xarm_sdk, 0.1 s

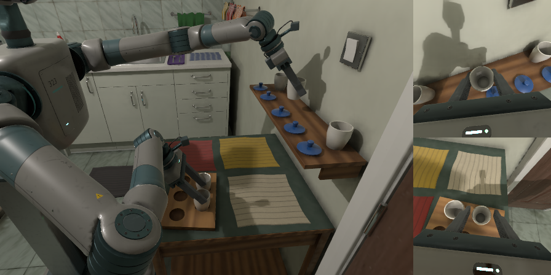R 543 -157 851, 59 -3 -81, -5 -100 0, 70. L 912 30 1139, 61 -13 -78, -20 -98 0, 59. Base. Camera 525 -715 1437, 6 84 -54, 100 -8 -2
right.set_servo_cartesian([543.4, -157.2, 851.0, -179.7, -35.9, -3.2])
right.set_gripper_position(462)
left.set_servo_cartesian([911.7, 29.6, 1138.5, -180.0, -38.5, -11.8])
left.set_gripper_position(389)
base.move(0.0, 0.0, 0.0)

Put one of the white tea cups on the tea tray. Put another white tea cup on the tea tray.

right.set_servo_cartesian([545.5, -161.9, 887.1, -179.7, -35.8, -3.2])
right.set_gripper_position(495)
left.set_servo_cartesian([852.7, 51.5, 1138.5, -180.5, -37.9, -12.3])
left.set_gripper_position(363)
